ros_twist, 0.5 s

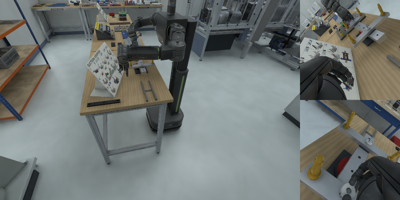R 305 -130 1001, -14 -14 -98, -1 99 -14, 9, tips 14 24 91, 15 53 91, 5 38 54, -9 35 48, -18 35 44. L 468 356 1092, 0 0 -100, 1 100 0, 64, tips 12 -1 105, 17 -77 105, 4 -77 105, -11 -78 102, -23 -79 90. Base. Camera 523 1197 1595, -19 -71 -67, -97 24 2

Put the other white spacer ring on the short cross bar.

right_twist: {linear: {x: 0.000, y: 0.001, z: -0.015}, angular: {x: 0.00, y: 0.00, z: 0.00}}
right_gripper: {position: 0.000}
right_thumb: {thumb_x: 0.000, thumb_y: 0.000, thumb_z: 0.000}
right_index: {index_x: 0.000, index_y: 0.000, index_z: 0.000}
right_middle: {middle_x: 0.000, middle_y: 0.000, middle_z: 0.000}
right_ring: {ring_x: 0.000, ring_y: 0.000, ring_z: 0.000}
right_little: {little_x: 0.000, little_y: 0.000, little_z: 0.000}
left_twist: {linear: {x: 0.000, y: 0.000, z: 0.000}, angular: {x: 0.00, y: 0.00, z: 0.00}}
left_gripper: {position: 0.064}
left_thumb: {thumb_x: 0.000, thumb_y: 0.000, thumb_z: 0.000}
left_index: {index_x: 0.000, index_y: 0.000, index_z: 0.000}
left_middle: {middle_x: 0.000, middle_y: 0.000, middle_z: 0.000}
left_ring: {ring_x: 0.000, ring_y: 0.000, ring_z: 0.000}
left_little: {little_x: 0.000, little_y: 0.000, little_z: 0.000}
cmd_vel: {linear: {x: 0.000, y: 0.000}, angular: {z: 0.000}}
